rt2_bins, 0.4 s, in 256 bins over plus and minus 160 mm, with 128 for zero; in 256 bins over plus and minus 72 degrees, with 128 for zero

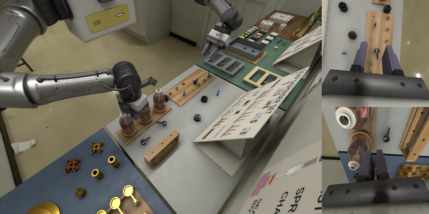R 476 -181 161, 1 0 -100, 97 26 1, 9. L 470 270 206, -5 -70 -71, -100 7 0, 32. Base. Camera 789 -329 608, -47 41 -78, 69 73 -3

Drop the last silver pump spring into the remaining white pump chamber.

0 94 114 160 129 128 128 237 128 128 128 128 128 128 167 128 128 128
